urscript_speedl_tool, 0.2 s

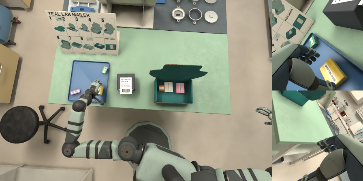R 795 971 11, -10 98 14, -55 -17 82, 81, tips 12 -10 103, 18 88 105, 3 90 106, -11 90 102. L -239 1048 197, 0 100 1, -19 1 -98, 66, tips 13 -1 105, 18 -79 106, 3 -79 105, -10 -79 103. Base. Camera 1964, 1 98 18, 100 -1 0

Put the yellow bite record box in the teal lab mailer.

speedl(in_tool([0.000, -0.002, 0.000, 0.00, 0.00, 0.00]), a=5) # right
rq_move(0) # right
set_thumb([0.000, 0.000, 0.000]) # right
set_index([0.000, 0.000, 0.000]) # right
set_middle([0.000, 0.000, 0.000]) # right
set_ring([0.000, 0.000, 0.000]) # right
speedl(in_tool([0.001, 0.001, 0.085, 0.00, 0.00, 0.00]), a=5) # left
rq_move(0) # left
set_thumb([0.000, 0.025, -0.005]) # left
set_index([0.003, -0.021, -0.002]) # left
set_middle([0.000, -0.026, 0.000]) # left
set_ring([0.001, -0.021, 0.001]) # left
set_base([0.000, 0.000, 0.00])
